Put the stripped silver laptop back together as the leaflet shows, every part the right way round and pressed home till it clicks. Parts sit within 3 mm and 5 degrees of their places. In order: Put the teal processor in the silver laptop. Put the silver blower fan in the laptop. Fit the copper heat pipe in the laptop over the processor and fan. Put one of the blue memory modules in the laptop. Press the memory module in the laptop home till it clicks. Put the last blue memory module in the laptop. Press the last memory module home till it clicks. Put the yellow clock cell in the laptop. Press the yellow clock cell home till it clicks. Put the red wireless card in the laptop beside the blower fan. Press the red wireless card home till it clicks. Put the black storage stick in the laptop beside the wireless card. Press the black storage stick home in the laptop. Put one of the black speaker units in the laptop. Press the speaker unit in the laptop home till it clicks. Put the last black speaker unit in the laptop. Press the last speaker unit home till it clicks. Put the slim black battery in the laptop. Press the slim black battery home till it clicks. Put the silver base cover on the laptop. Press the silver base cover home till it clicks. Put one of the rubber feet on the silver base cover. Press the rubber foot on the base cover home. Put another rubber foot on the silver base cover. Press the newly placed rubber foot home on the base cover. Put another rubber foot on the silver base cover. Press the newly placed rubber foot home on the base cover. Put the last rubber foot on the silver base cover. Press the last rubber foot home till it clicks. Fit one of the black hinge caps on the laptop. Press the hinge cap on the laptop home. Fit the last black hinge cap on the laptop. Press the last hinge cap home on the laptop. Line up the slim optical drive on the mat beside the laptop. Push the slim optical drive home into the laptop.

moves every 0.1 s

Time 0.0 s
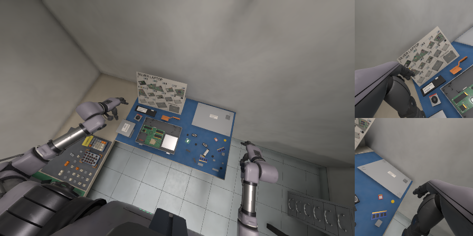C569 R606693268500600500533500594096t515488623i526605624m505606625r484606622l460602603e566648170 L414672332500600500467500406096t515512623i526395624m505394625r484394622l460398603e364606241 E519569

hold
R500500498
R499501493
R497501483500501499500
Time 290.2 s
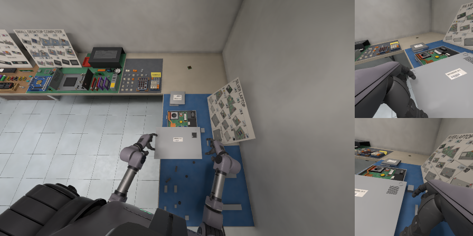C569 R556711278457590508525503597057t515497625i525595626m505544574r489540566l473538560e535652180 L462712286544590497498498400056t515502624i525405626m505456574r489460566l473462559e427643187 E519569

R514500462499516500500 L528499520499515501500
R514500461499517500500 L530499521499517500500
R513501462500517501500 L529500520499517499500
R513501462500517501500 L527500521499516499500
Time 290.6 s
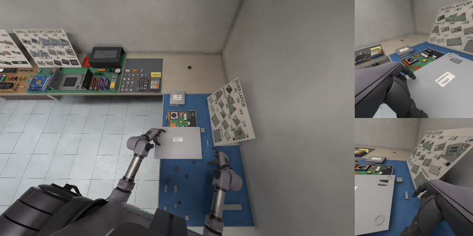C569 R561712262459590517547504588057t515497625i525595626m505544574r489540566l473538560e533648163 L474712294542590486475496403056t515502624i525405626m505456574r489460566l473462559e433649200 E519569

R512501467500515501500 L524500518499514499500
R510500472500513501500 L521499515499511499500
R506500483500508501500 L513499509500507500500
hold
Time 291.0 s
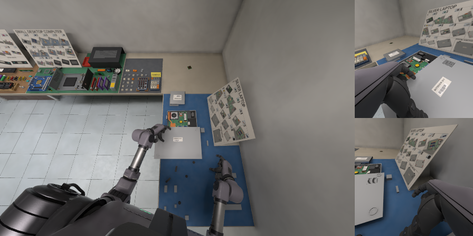C569 R566711251462589525562505578057t515497625i525595626m505544574r489540566l473538560e532644152 L483712300539589478459496409056t515502624i525405626m505456574r489460566l473462559e438652210 E519569

R501501499 L501501501500501500500
hold
R500500500
hold
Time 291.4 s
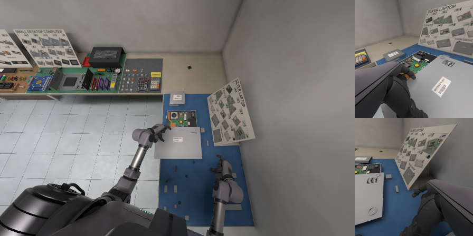C569 R566712251462589524562505578057t515497625i525595626m505544574r489540566l473538560e532644152 L483712300540589478459496409056t515502624i525405626m505456574r489460566l473462559e438652211 E519569

hold
B500502497
B500504493
B500508488
B499511484
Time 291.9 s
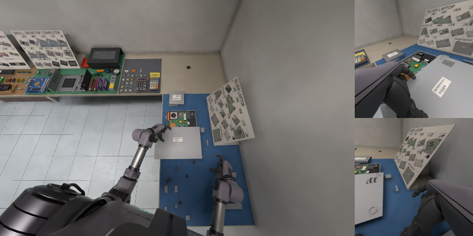C569 R566712251462589524562505578057t515497625i525595626m505544574r489540566l473538560e531644152 L483712300539589478458496409056t515502624i525405626m505456574r489460566l473462559e437652211 E519569

B499514479
B500517474
B500520469
B500523465
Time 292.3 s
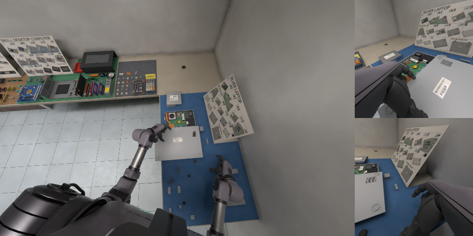C569 R563711251462589524562505578057t515497625i525595626m505544574r489540566l473538560e529643152 L480711300539589478459496409056t515502624i525405626m505456574r489460566l473462559e435652211 E519569

B499526461
B500529457
B500532452
B500534448
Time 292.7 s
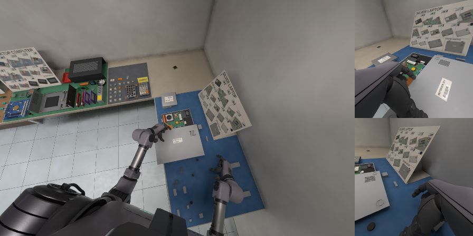C568 R563710254462589524562505578057t515497625i525595626m505544574r489540566l473538560e529642155 L480710304539589478459496409056t515502624i525405626m505456574r489460566l473462559e435651215 E519569

B500537444
B500539441
B500541437
B501543433
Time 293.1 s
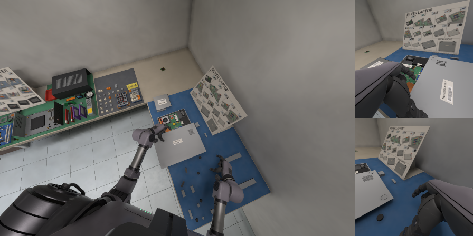C568 R560709250462589525564505577057t515497625i525595626m505544574r489540566l473538560e523642152 L478710302539589477456496410056t515502624i525405626m505456574r489460566l473462559e431650214 E519569

B501546430
B501548427
B501549425
B501552420
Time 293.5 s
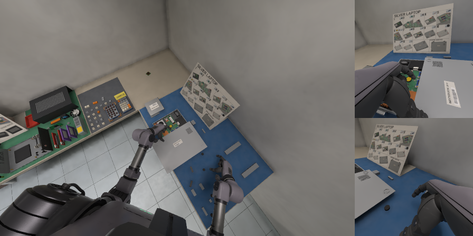C568 R560714247462589525564505577057t515497625i525595626m505544574r489540566l473538560e524646148 L479714298539589477457496410056t515502624i525405626m505456574r489460566l473462559e432654210 E519569

B501554418
B501555417
B502556415
B502556415
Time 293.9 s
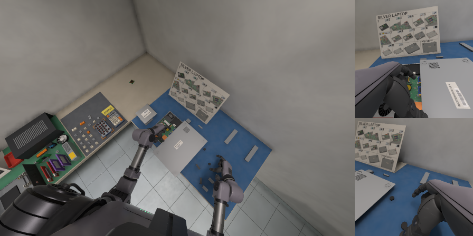C569 R563712247462589526565505576057t515497625i525595626m505544574r489540566l473538560e526644149 L481713299538589477456496410056t515502624i525405626m505456574r489460566l473462559e434653211 E519569

B502559411
B502559411
B502560408
B502559410
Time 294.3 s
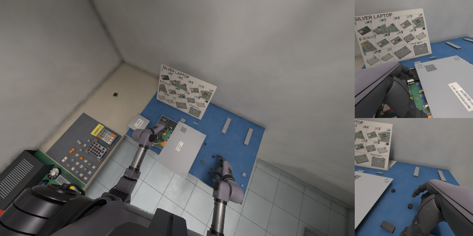C569 R561711247463589526565505575057t515497625i525595626m505544574r489540566l473538560e523643149 L480712299538589476455496411056t515502624i525405626m505456574r489460566l473462559e432652213 E519569

B502560409
B503561407
B503560408
B502559409
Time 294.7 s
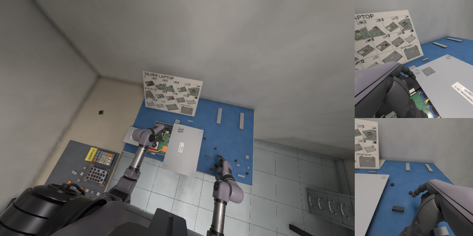C569 R566706254462589524562505578057t515497625i525595626m505544574r489540566l473538560e529638154 L483706303539589478459496409056t515502624i525405626m505456574r489460566l473462559e436646217 E519569

L501499500 B502560409
B502559411
B502559410
B502558410
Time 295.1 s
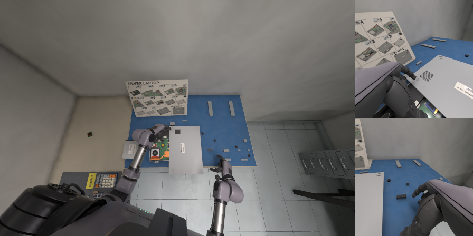C569 R563713250462589525564505577057t515497625i525595626m505544574r489540566l473538560e526645151 L481713301539589477456496410056t515502624i525405626m505456574r489460566l473462559e434654213 E519569

B501557414
B501555416
B501555416
B502553419
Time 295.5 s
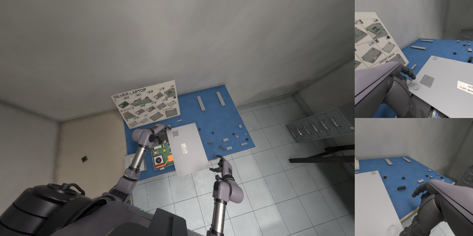C569 R560712253462589525564505577057t515497625i525595626m505544574r489540566l473538560e524644155 L478712304539589477457496410056t515502624i525405626m505456574r489460566l473462559e431652216 E519569

B502552421
B501550424
B501548427
B501546430
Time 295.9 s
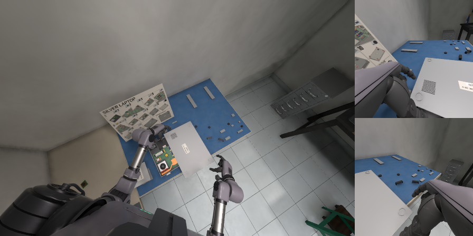C568 R560709253462589525564505577057t515497625i525595626m505544574r489540566l473538560e524642155 L478710304539589477456496410056t515502624i525405626m505456574r489460566l473462559e431650217 E519569

B500543435
B500541437
B500540439
B500536445
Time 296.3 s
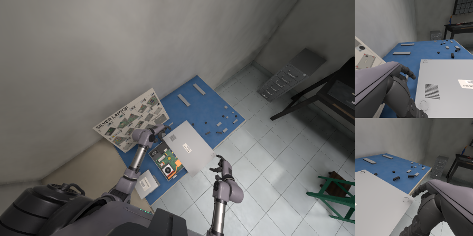C568 R557709248462589525563505577057t515497625i525595626m505544574r489540566l473538560e522641149 L475709298539589477457496410056t515502624i525405626m505456574r489460566l473462559e429650210 E519569

B500534449
B500531453
B500529455
B500526460
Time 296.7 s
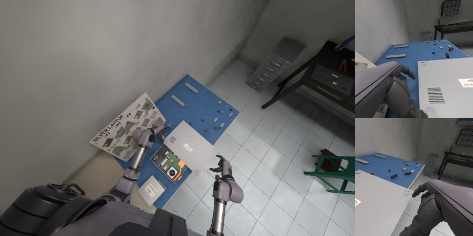C569 R559712251462589525563505578057t515497625i525595626m505544574r489540566l473538560e525644152 L477712300539589478458496409056t515502624i525405626m505456574r489460566l473462559e431652212 E519569

B500523465
B499520471
B499517474
B499513479
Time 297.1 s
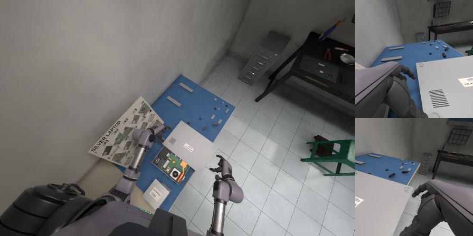C569 R561711247462589525562505578057t515497625i525595626m505544574r489540566l473538560e527643148 L478711297539589478458496409056t515502624i525405626m505456574r489460566l473462559e433651208 E519569

B500510484
B500507489
B500505493
hold
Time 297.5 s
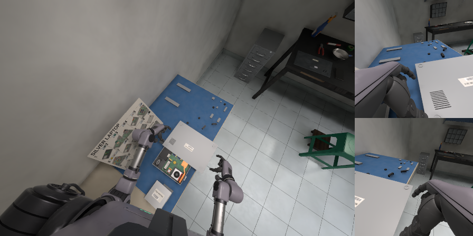C568 R557710255462589524561505579057t515497625i525595626m505544574r489540566l473538560e525642155 L474710303540589479460496409056t515502624i525405626m505456574r489460566l473462559e430650213 E519569

hold
hold
R499505501501501500500 L503505506500502500500
R498510502501502499500 L505510513500504500500
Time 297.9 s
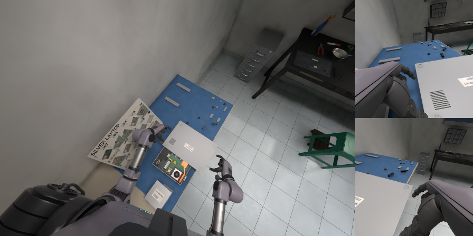C568 R557710255462589524561505579057t515497625i525595626m505544574r489540566l473538560e525642155 L474710303540589478459496409056t515502624i525405626m505456574r489460566l473462559e430650214 E519569

R497514504501502499500 L507513518501506499500
R498514504501502499500 L507513517501506499500
R498514502501502499500 L505513511
R499512501 L503512504500501500500
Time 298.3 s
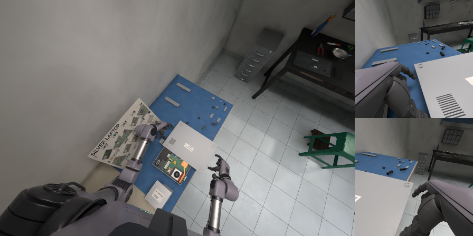C568 R557716256464589527564503577057t515497625i525595626m505544574r489540566l473538560e523643158 L477716309539589476453497412056t515502624i525405626m505456574r489460566l473462559e431651224 E519569

R499511501 L501512499
R499510501 L502510498
R497506502 L503506498
R496502502 L504502497
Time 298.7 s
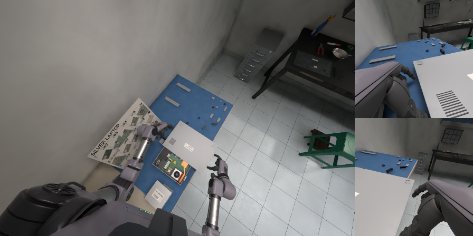C568 R556720257464589527564503577057t515497625i525595626m505544574r489540566l473538560e522643160 L478720309539589476452497412056t515502624i525405626m505456574r489460566l473462559e432651225 E519569

R496500503 L504500497
R496499503 L503499497
L503498498
R498498502 L502498498
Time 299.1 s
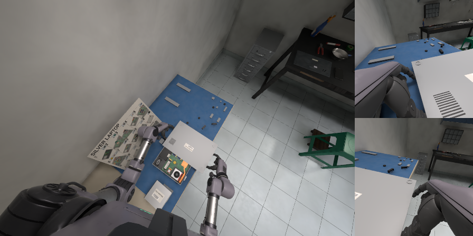C568 R554720258464589527564503577057t515497625i525595626m505544574r489540566l473538560e521643161 L479720308539589476452497412056t514502624i525405626m505456574r489460566l473462559e433651223 E519569

R499495501 L502496499
R499493501t501500499 L502493500t502500501
R499491501 L502490500
R499488500t502500499 L502488499
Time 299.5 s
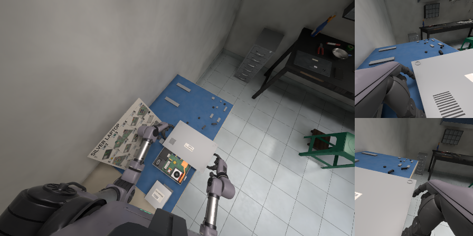C568 R554717258464589527564503577056t514498624i525595626m505544574r489540566l473538560e520643160 L479717308538589476453497412057t514503625i525405626m505456574r489460566l473462559e434651223 E519569

R499485500 L501486499i500499500
R499486500 L501486499t503499500
R499490501 L501490499
Rt502500501i500499500
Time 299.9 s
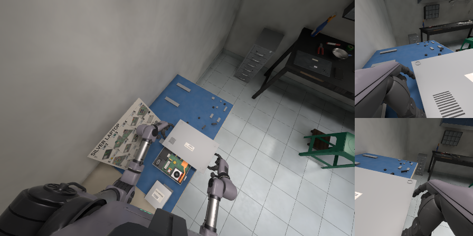C568 R554712258464589527564502577056t515498624i525595626m505544574r489540566l473538560e519642159 L479712308538589476453497412056t514502625i525405626m505456574r489460566l473462559e433651221 E519569

Lt503500500
Rt502499501
hold
B500500501
Rt502500500 Li500501500 B500498503
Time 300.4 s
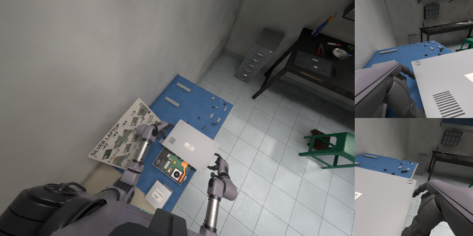C568 R554712258464589527564502577057t515497625i525595626m505544574r489540566l473538560e519642159 L479712308538589476453497412056t514502624i525405626m505456574r489460566l473462559e433651221 E519569

Lt504500500 B500497506
B500496508
B500495510
B499493512
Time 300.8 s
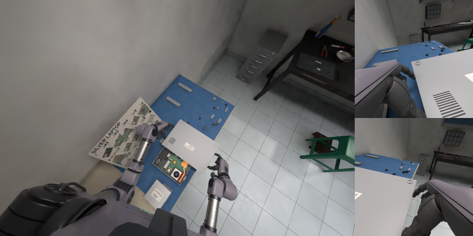C569 R558713251464589527564503576057t515498625i525595626m505544574r489540566l473538560e522643152 L483713302538589476452497412056t515503624i525406626m505456574r489460566l473462559e437652216 E519569

B499492514
Rt502500499 B499492516
L502500499500500500500 B500492517
Li500499500 B500491518
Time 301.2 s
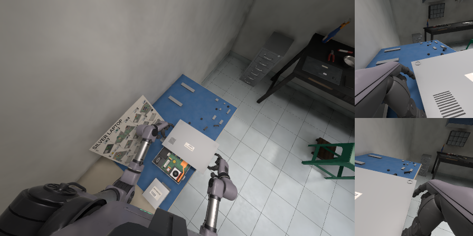C569 R558713251464589527564503577056t515498624i525595626m505544574r489540566l473538560e522643152 L483713302538589476452497412056t515503624i525406626m505456574r489460566l473462559e437652216 E519569

B500490518
Rt502500500 L502500499 B500490518
B499491517
Rt502499501 B499492517
